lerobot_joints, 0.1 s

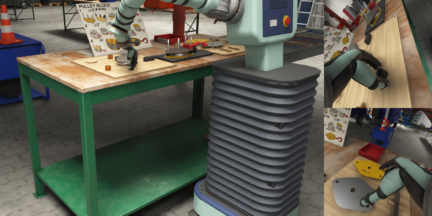R joints 32 71 -6 86 114 -75 37, 552 -397 995, 0 53 -85, 100 0 0, 59, tips 13 -9 103, 13 89 104, 5 36 62. L joints 89 102 -115 107 156 -36 -69, 405 396 878, 0 0 -100, -54 84 0, 40, tips 13 -13 104, 18 -65 105, 3 -66 105. Torso joints 233. Base. Camera -817 1302 1248, 70 -62 -35, -66 -75 1
{"right_j1.pos": 32.1, "right_j2.pos": 70.6, "right_j3.pos": -6.1, "right_j4.pos": 85.8, "right_j5.pos": 114.4, "right_j6.pos": -74.8, "right_j7.pos": 37.3, "right_grip.pos": 73, "right_thumb_x.pos": 13.2, "right_thumb_y.pos": -9.4, "right_thumb_z.pos": 103.3, "right_index_x.pos": 12.8, "right_index_y.pos": 88.5, "right_index_z.pos": 103.8, "right_middle_x.pos": 5.1, "right_middle_y.pos": 36.2, "right_middle_z.pos": 62.3, "left_j1.pos": 88.8, "left_j2.pos": 102.0, "left_j3.pos": -115.1, "left_j4.pos": 106.9, "left_j5.pos": 155.7, "left_j6.pos": -36.4, "left_j7.pos": -69.3, "left_grip.pos": 50, "left_thumb_x.pos": 12.8, "left_thumb_y.pos": -12.9, "left_thumb_z.pos": 104.4, "left_index_x.pos": 17.8, "left_index_y.pos": -65.4, "left_index_z.pos": 105.3, "left_middle_x.pos": 3.3, "left_middle_y.pos": -65.9, "left_middle_z.pos": 105.1, "t1.pos": 233.2, "forward.pos": 0.0, "left.pos": 0.0, "turn_left.pos": 0.0}

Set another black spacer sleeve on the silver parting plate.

{"right_j1.pos": 32.2, "right_j2.pos": 70.6, "right_j3.pos": -6.1, "right_j4.pos": 85.8, "right_j5.pos": 114.4, "right_j6.pos": -74.8, "right_j7.pos": 37.2, "right_grip.pos": 73, "right_thumb_x.pos": 12.8, "right_thumb_y.pos": -10.1, "right_thumb_z.pos": 103.3, "right_index_x.pos": 12.9, "right_index_y.pos": 88.5, "right_index_z.pos": 104.0, "right_middle_x.pos": 5.1, "right_middle_y.pos": 36.2, "right_middle_z.pos": 62.4, "left_j1.pos": 88.8, "left_j2.pos": 102.0, "left_j3.pos": -115.1, "left_j4.pos": 106.8, "left_j5.pos": 155.6, "left_j6.pos": -36.3, "left_j7.pos": -69.3, "left_grip.pos": 50, "left_thumb_x.pos": 13.1, "left_thumb_y.pos": -12.5, "left_thumb_z.pos": 104.7, "left_index_x.pos": 17.7, "left_index_y.pos": -65.4, "left_index_z.pos": 106.0, "left_middle_x.pos": 3.3, "left_middle_y.pos": -65.5, "left_middle_z.pos": 105.6, "t1.pos": 233.3, "forward.pos": 0.0, "left.pos": 0.1, "turn_left.pos": 0.0}
